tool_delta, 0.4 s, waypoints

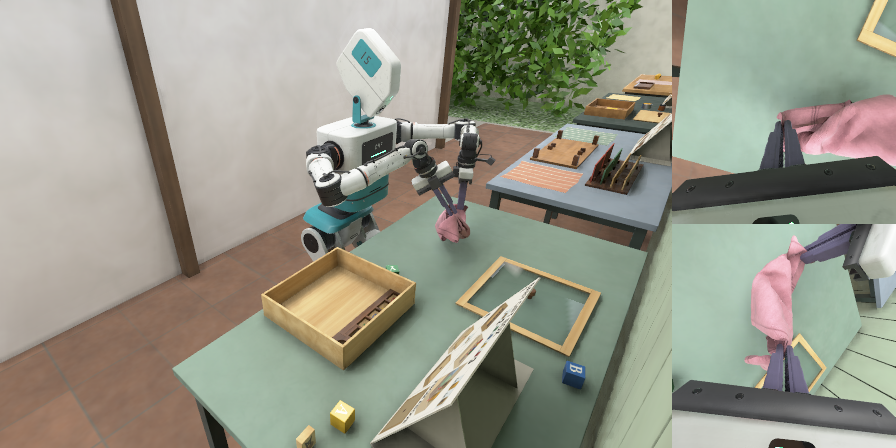R 381 613 1192, 54 84 -3, 84 -54 -5, 5. L 476 693 1388, 0 100 0, -25 0 -97, 4. Base. Camera 801, -1 48 88, 100 3 0

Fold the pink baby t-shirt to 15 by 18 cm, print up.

R522477505504484526496 L499462497500500524496 B500500500
